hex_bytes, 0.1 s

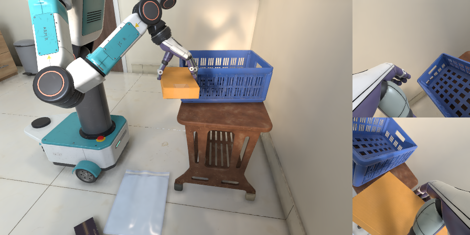R 5 264 666, -6 100 -6, 99 7 14, 93, tips 16 -15 120, 21 106 118, 4 104 123, -13 105 119, -28 98 101. L 151 7 1111, 0 100 0, -99 0 16, 93, tips 15 10 122, 21 -103 119, 4 -105 123, -13 -106 119, -28 -102 98. Camera 897, 0 54 84, 100 0 0

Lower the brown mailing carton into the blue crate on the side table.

89A8D876B7FF80A80006D800800800800800800800800800800800800800800800800800800800800800000800800800800800800800800800800800800800800800
